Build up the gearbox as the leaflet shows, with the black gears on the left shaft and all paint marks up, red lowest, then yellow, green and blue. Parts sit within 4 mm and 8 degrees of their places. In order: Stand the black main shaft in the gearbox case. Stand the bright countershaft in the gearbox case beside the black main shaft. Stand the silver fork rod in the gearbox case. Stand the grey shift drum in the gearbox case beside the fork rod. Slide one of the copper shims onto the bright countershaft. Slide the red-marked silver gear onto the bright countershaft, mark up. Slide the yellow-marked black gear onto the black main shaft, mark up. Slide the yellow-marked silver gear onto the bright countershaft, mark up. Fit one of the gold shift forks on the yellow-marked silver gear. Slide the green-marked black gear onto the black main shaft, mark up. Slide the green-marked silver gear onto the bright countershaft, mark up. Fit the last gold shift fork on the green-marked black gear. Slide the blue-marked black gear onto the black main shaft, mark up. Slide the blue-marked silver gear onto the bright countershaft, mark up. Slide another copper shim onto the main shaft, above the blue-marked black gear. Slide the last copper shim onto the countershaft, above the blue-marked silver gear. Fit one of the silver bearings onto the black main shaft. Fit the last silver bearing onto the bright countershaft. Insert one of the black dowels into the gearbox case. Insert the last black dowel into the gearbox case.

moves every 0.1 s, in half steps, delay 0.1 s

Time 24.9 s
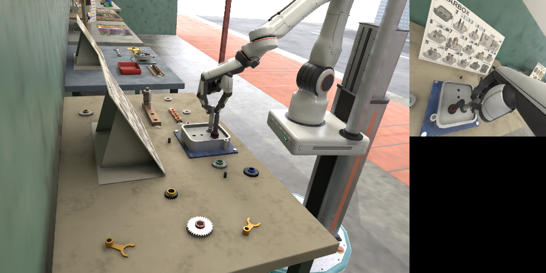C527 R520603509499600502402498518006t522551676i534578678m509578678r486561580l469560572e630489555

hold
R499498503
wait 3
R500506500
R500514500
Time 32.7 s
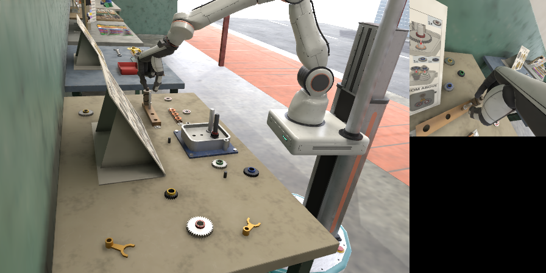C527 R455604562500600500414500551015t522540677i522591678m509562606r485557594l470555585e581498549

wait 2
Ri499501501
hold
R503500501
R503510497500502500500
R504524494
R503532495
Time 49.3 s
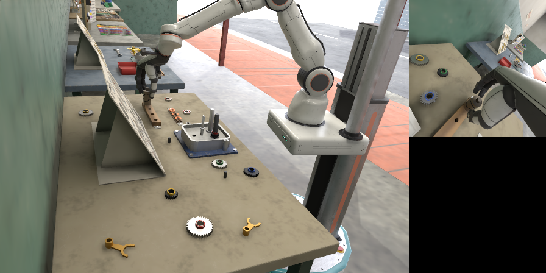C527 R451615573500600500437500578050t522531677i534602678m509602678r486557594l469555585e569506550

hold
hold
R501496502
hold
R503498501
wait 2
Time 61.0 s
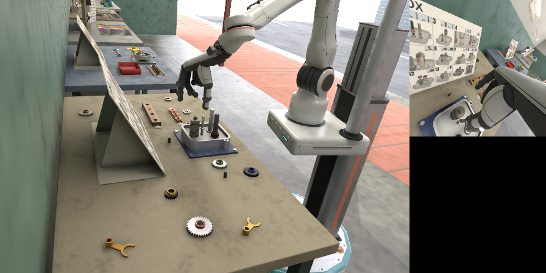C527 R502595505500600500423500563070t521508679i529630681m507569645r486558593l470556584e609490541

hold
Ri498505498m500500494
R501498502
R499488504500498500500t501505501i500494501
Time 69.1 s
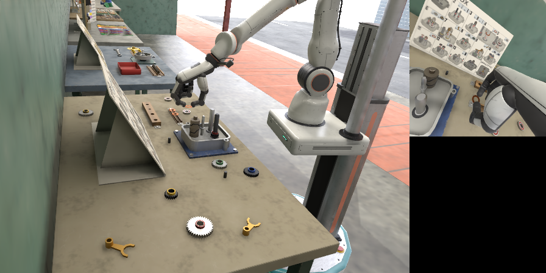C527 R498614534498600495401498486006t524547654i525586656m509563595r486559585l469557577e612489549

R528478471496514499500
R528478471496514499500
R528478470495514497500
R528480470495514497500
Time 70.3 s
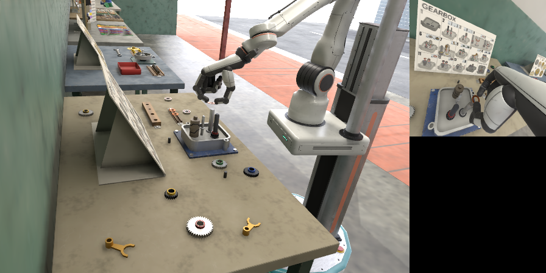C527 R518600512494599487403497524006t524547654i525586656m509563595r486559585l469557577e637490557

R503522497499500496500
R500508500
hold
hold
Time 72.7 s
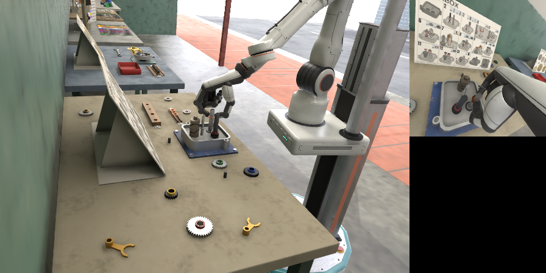C527 R520615510495599487404499526006t525547655i525586656m509563595r486559585l469557577e629489553

R501546502
R501530502
R501522502
R500516500
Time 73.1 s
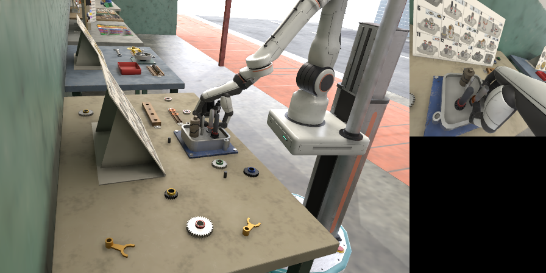C527 R520624510495599487404498526006t525547655i525586656m509563595r486559585l469557577e621489549

R500510500500502500500
hold
hold
hold
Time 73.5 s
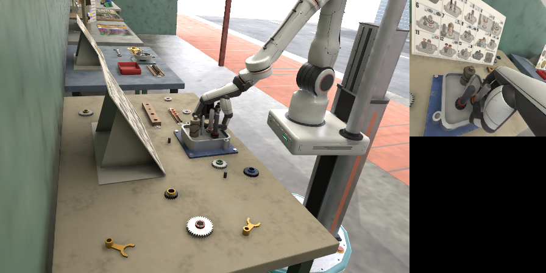C527 R520626510495599486404499527006t524547654i525586656m509563595r486559585l469557577e619489548

Rt500501500i500499500
Rt500499500i500501500
Rt500498500i500502500
Rt500497500i500503500
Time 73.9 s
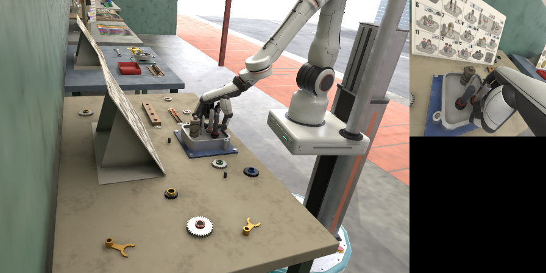C527 R520626510495599486404499527007t524547654i525586656m509563595r486559585l469557577e619489548

Rt500496501
Ri499502500
Rt501495501
Ri500501500
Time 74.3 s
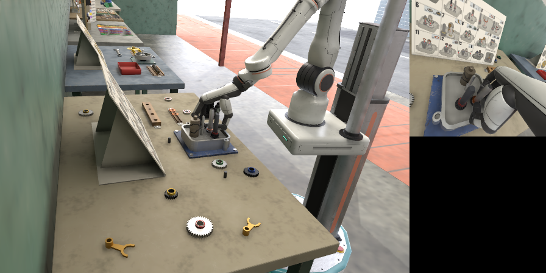C527 R519626510495599486404499527009t524546654i525590656m509563595r486559585l469557577e619489548

Rt501494502
R503500501
R504486501
R504468501t500495502
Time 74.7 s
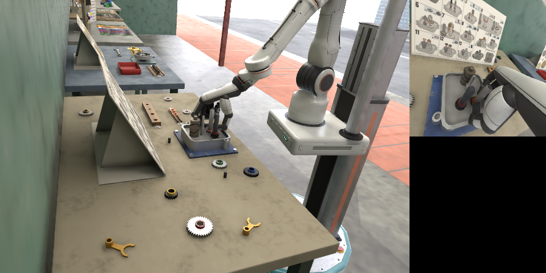C527 R519626510495599486404499527012t525544654i525590656m509563595r486559585l469557577e619489548

R501440497t499499500m500500503r500499502l500499502
R498418494t499502499m500499506r500499503
R495402485m500499508r499501505l500500502
R495398472500498500500i500501500m500500506r499501505l501500502
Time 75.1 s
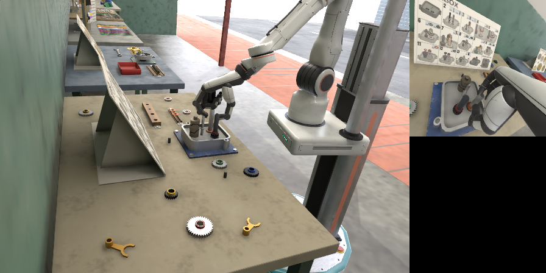C527 R519614510494599487404498527015t524540655i525590656m509562598r486558586l469556578e628489553

R493402454t500501500r500500503l501500502
R490412438501498497500m500500502r500500503l501500502
R483430419m500500502r500499502l500500502
R480452403501498497500r500499502l500500502
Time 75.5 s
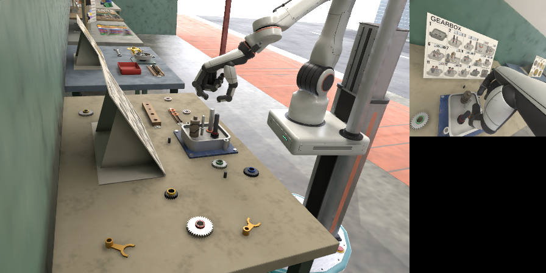C527 R517592498494599487404497527013t524542654i525591656m509562604r486559592l470556581e633490557

R478476396501498497500l500500502
R478488389501498497500r500499501l501500502
R479496393
R479498393500498500500l501499501
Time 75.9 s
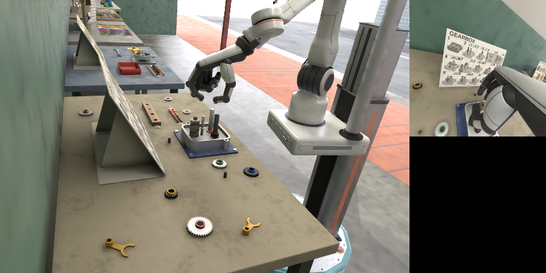C527 R512587476495599490404498526013t524542654i525591656m509562605r486557593l470556584e620489548

R477498394
R477498394499498498500
R480498395
R480498395500498500500
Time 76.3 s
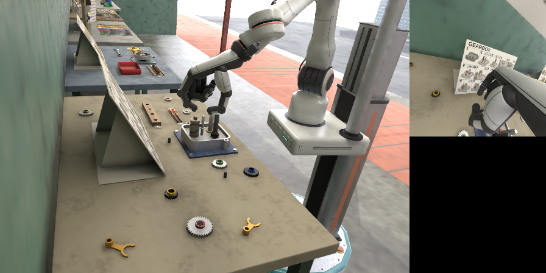C527 R508587455496600491403499526013t524542654i525591656m509562605r486557594l470555584e607491532

R479496393
R479496393498498501500
R478496396498498501500
R479496399500498500500
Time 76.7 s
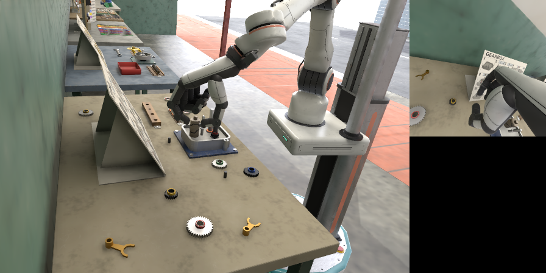C527 R502586429497600492403499525013t524542654i525591656m509562605r486557594l470555584e597499515

R485496425502496499500
R494494464502496499500
R508490529503496501500
R520490584
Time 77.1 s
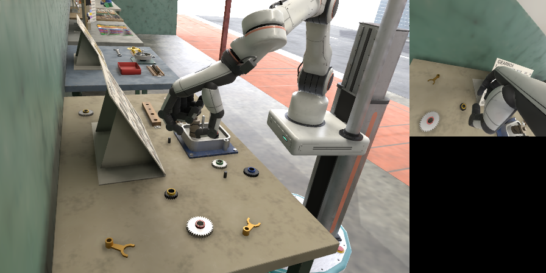C527 R500586416498600495403499523013t524542654i525591656m509562605r486557594l470555584e591509502

R524492610500498500500
R523494613
R524496608
R524496608504500499500
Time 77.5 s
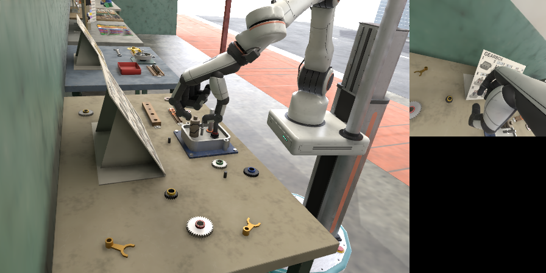C527 R504585438498600495402499521013t524542654i525591656m509562605r486557594l470555584e599498517

R525496612
R524496608504500499500
R524496610504500499500
R525496612
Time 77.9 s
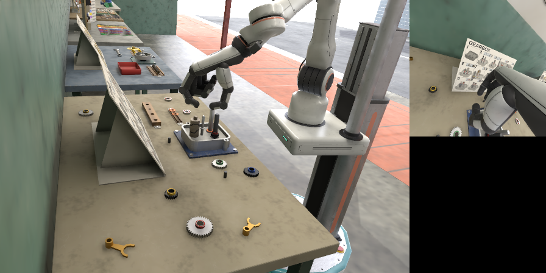C527 R509585459498600496402499521013t524542654i525591656m509562605r486557594l470555584e609491534

R524496610506500498500
R522498611
R521506607
R522516602504500499500
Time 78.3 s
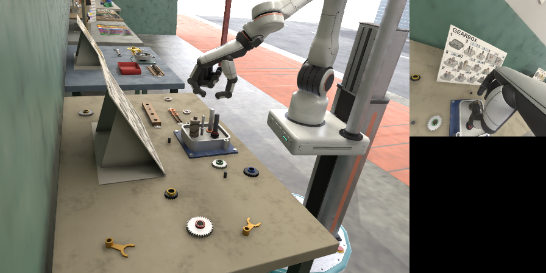C527 R515584482499600498402499520013t524542654i525591656m509562605r486557594l470555584e621489549

R518530585
R513538563504500499500
R508540537
R504532518
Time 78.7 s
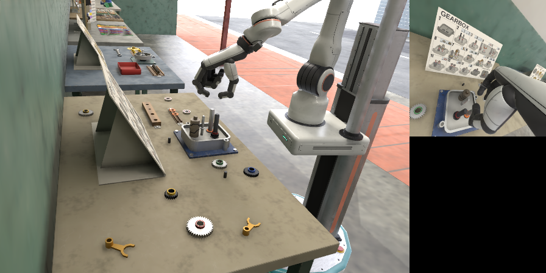C527 R519590500500600499402500520013t524542654i525591656m509562605r486557594l470555584e631489556

R501518504
hold
hold
R501498502
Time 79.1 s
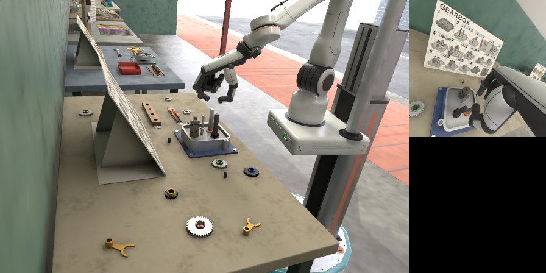C527 R519595502500600500402500520013t524542654i525591656m509562605r486557594l470555584e630489555

hold
Rt500496506i499506508m499500506
Rt500481517i499523519m498502527
Rt500465522i502542521m497531559
Rt501452514i505546511m498577563
Rt499462504i507527502m501574541
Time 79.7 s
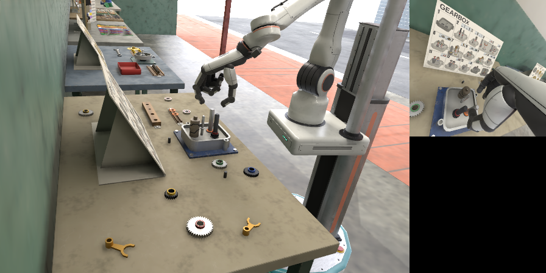C527 R519595503500600500402500520046t524523672i524617676m507565636r486557594l470555584e630489555

Rt497478498i507513498m503549512
Ri505505499m503523501
Rt498497499m501512500
hold
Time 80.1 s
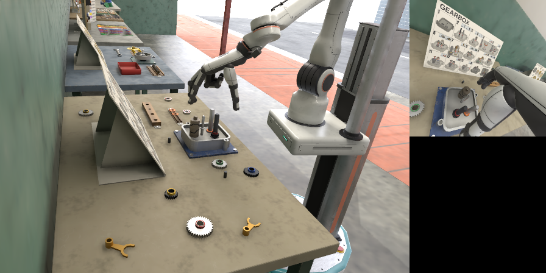C527 R519595503500600500402500520136t522486675i533647677m509642678r486557594l470555584e630489555

Rt500499500
hold
hold
hold
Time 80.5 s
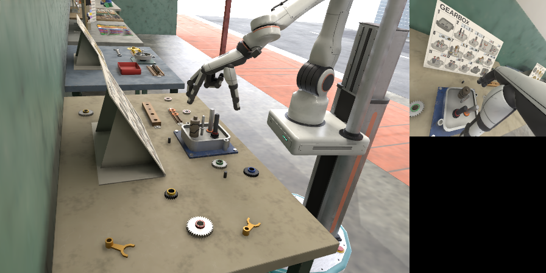C527 R519595503500600500402500520136t521484675i533648677m509649678r486557594l470555584e630489555

R499486484t500502501i500496501m500497500
R496476463t500508501i500490501m500492500
R495486434t500511501i500487500m500488500
R495504411t500514501i500489500m500488500
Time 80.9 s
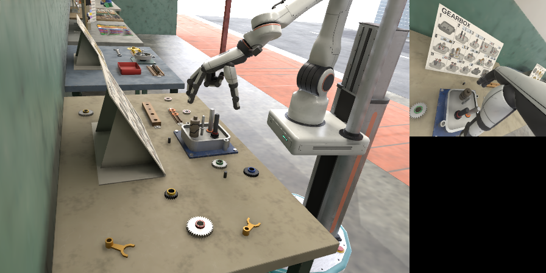C527 R519592499500600500402500520136t521487676i533643678m509646678r486557594l470555584e629489554

R492516395t500513500i500489500m500488500
R492520395t500513500i500488500m500488500
R493520392497498499500t500512500i500489500m500488500
R493520392t500513500i500489500m500488500
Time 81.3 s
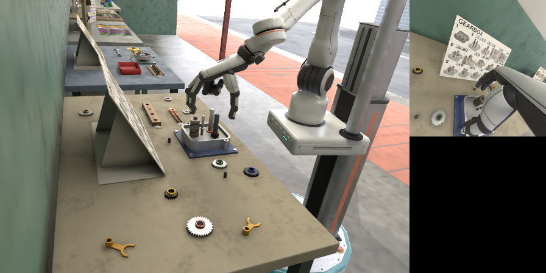C527 R517595478500600501402500520103t521504677i533627678m509630678r486557594l470555584e616489543

R492520395t500511500i500488500m500488500
R494520394t500510500i500488500m500488500
R494520394t500510500i500488500m500488500
R493518397t500509500i500495500m500488500
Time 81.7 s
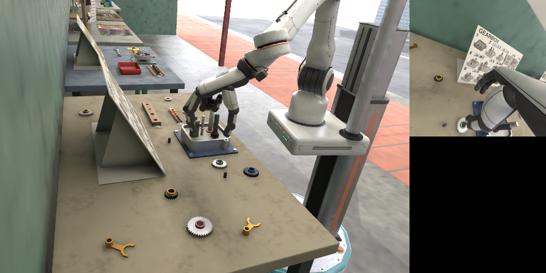C527 R515599454500600501402500520074t521518677i533612678m509614678r486557594l470555584e605493527

R492518395496498501500t500509500i500495500m500495500
R493518397t500502500i500496500m500496500
R492518395t500503500m500498500
R492520395496500501500t500500499i500499500m500499500
